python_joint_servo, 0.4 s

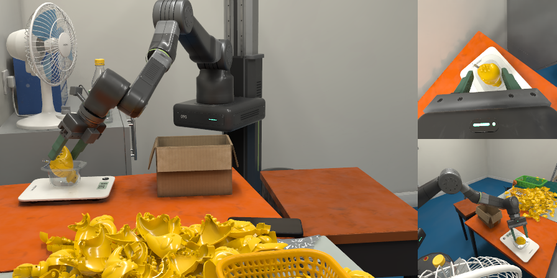R joints -15 78 39 -42 66 125, 827 10 101, 21 -58 -79, -97 -6 -22, 65. Torso joints 430. Camera 1663 986 425, -82 -52 -23, -53 85 -2
arm.servo_j([-0.257, 1.364, 0.678, -0.740, 1.147, 2.177])
arm.gripper.move(0.065)
torso.move(0.430)

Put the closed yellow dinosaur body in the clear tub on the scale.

arm.servo_j([-0.267, 1.346, 0.690, -0.736, 1.157, 2.179])
